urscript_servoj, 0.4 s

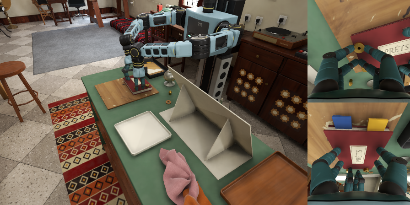R joints 85 27 -92 78 -77 67 46, 538 -33 56, 0 40 -92, -100 -1 0, 80, tips 18 -48 132, 19 48 131, -19 48 132, -19 -48 131. L joints 92 18 -101 67 -84 81 -59, 559 85 53, 0 0 -100, -31 -95 0, 17, tips 18 18 131, 19 -16 130, -19 -7 127, -19 5 127. Torso joints 623. Base. Camera 892 888 621, -37 -69 -62, -88 47 0
servoj([1.4824, 0.4765, -1.6143, 1.3572, -1.3514, 1.1657, 0.8033]) # right
rq_move(72) # right
set_thumb([0.018, -0.048, 0.132]) # right
set_index([0.019, 0.048, 0.131]) # right
set_middle([-0.019, 0.048, 0.132]) # right
set_ring([-0.019, -0.048, 0.131]) # right
servoj([1.6077, 0.3081, -1.7715, 1.1706, -1.4615, 1.4072, -1.0347]) # left
rq_move(215) # left
set_thumb([0.018, 0.018, 0.131]) # left
set_index([0.019, -0.016, 0.130]) # left
set_middle([-0.019, -0.007, 0.127]) # left
set_ring([-0.019, 0.005, 0.127]) # left
set_torso([0.623])
set_base([0.000, 0.000, 0.0000])

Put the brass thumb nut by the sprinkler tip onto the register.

servoj([1.4641, 0.4735, -1.6173, 1.3458, -1.3517, 1.1523, 0.7843]) # right
rq_move(66) # right
set_thumb([0.019, -0.050, 0.132]) # right
set_index([0.019, 0.050, 0.131]) # right
set_middle([-0.019, 0.049, 0.132]) # right
servoj([1.5777, 0.2900, -1.7331, 1.0704, -1.4897, 1.4323, -2.2605]) # left
rq_move(249) # left
set_thumb([0.018, 0.007, 0.127]) # left
set_index([0.019, 0.001, 0.123]) # left
set_middle([-0.019, 0.000, 0.124]) # left
set_ring([-0.019, -0.001, 0.124]) # left
set_torso([0.622])
set_base([0.000, 0.000, -0.0001])
